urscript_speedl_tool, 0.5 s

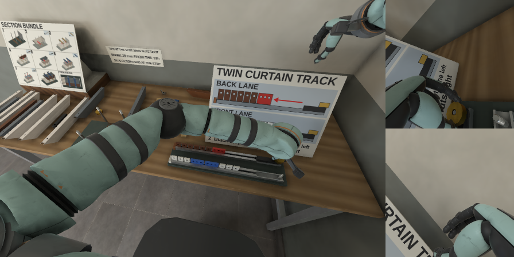R 337 210 424, 2 98 20, 10 -21 97, 26, tips 13 20 105, 18 58 106, 4 59 105. L 301 499 255, 0 100 -1, -83 -1 -55, 7, tips -1 -25 105, 26 -52 106, 6 -37 59. Base. Head 12 46. Camera 549, -2 78 62, 100 2 0

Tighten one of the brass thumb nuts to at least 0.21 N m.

speedl(in_tool([0.000, 0.000, 0.000, 0.00, 0.00, 0.00]), a=5) # right
rq_move(173) # right
set_thumb([0.000, 0.000, 0.000]) # right
set_index([0.000, 0.000, 0.000]) # right
set_middle([0.000, 0.000, 0.000]) # right
speedl(in_tool([0.000, -0.001, 0.001, 0.00, 0.00, 0.00]), a=5) # left
rq_move(187) # left
set_thumb([0.027, 0.020, 0.000]) # left
set_index([-0.027, -0.019, 0.000]) # left
set_middle([0.000, 0.000, 0.000]) # left
set_base([0.000, 0.000, 0.000])
set_head([0.00, 0.00])
